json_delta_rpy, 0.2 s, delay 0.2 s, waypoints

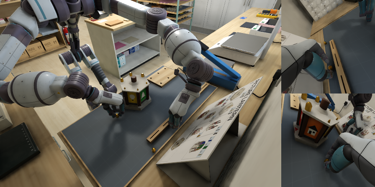R 694 -196 40, 2 2 -100, 63 77 3, 3, tips 21 40 153, 24 71 155, 9 56 79. L 937 -40 40, 0 -3 -100, -15 99 -3, 16, tips 22 -33 153, 23 -84 155, 9 -54 93. Base. Camera 1161 -437 610, -57 50 -66, 70 71 -7

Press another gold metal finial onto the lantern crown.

{"right": {"position": {"x": -0.3, "y": 0.5, "z": 64.6}, "rotation": {"roll": 0.1, "pitch": 0.0, "yaw": 0.0}, "grip": 0.00, "thumb": {"thumb_x": 1.4, "thumb_y": 12.4, "thumb_z": -3.5}, "index": {"index_x": 1.8, "index_y": -11.1, "index_z": -3.8}, "middle": {"middle_x": 0.0, "middle_y": 0.0, "middle_z": -0.1}}, "left": {"position": {"x": -0.7, "y": 0.1, "z": 1.1}, "thumb": {"thumb_x": 0.2, "thumb_y": 0.5, "thumb_z": 0.0}, "index": {"index_x": -0.5, "index_y": -0.5, "index_z": 0.0}, "middle": {"middle_x": 0.0, "middle_y": -0.1, "middle_z": 0.2}}, "base": {"forward": -0.1, "left": -0.1, "turn_left": 0.0}}
